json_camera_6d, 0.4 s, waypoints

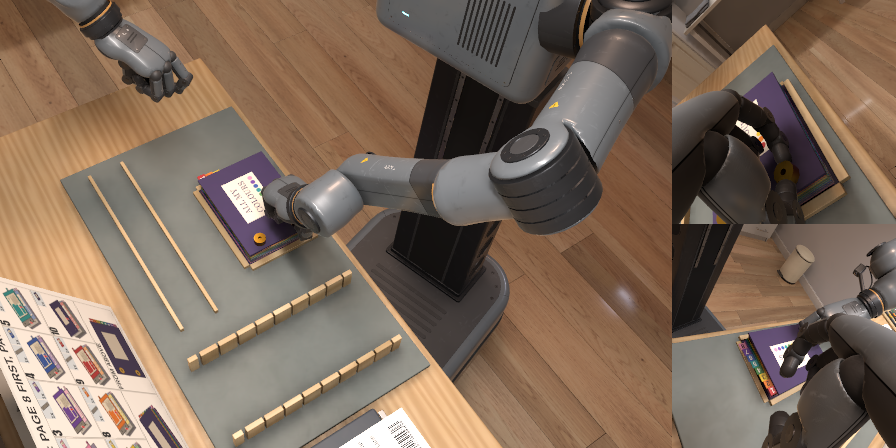R -290 -215 1228, -6 56 83, 93 33 -15, 18, tips 17 22 108, 26 70 109, 6 44 75, -13 40 66. L -71 -3 1259, -8 54 84, 55 72 -42, 6, tips 18 -28 108, 25 -58 109, 6 -45 64, -14 -43 57. Camera 1091, 6 -56 -83
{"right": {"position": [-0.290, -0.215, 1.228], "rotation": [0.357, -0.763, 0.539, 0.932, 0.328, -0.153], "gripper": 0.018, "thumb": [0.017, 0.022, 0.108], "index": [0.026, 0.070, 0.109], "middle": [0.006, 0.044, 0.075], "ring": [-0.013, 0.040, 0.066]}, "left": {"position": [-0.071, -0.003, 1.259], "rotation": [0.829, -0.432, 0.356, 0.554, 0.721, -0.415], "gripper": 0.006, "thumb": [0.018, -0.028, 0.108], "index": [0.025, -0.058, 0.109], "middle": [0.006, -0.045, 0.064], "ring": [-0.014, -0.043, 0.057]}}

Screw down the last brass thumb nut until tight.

{"right": {"position": [-0.289, -0.215, 1.228], "rotation": [0.357, -0.763, 0.539, 0.932, 0.328, -0.153], "gripper": 0.018, "thumb": [0.017, 0.022, 0.108], "index": [0.026, 0.070, 0.109], "middle": [0.006, 0.044, 0.075], "ring": [-0.013, 0.040, 0.066]}, "left": {"position": [-0.071, -0.004, 1.260], "rotation": [0.934, -0.260, 0.246, 0.351, 0.800, -0.486], "gripper": 0.000, "thumb": [0.019, -0.033, 0.106], "index": [0.024, -0.050, 0.106], "middle": [0.006, -0.045, 0.064], "ring": [-0.013, -0.043, 0.057]}}
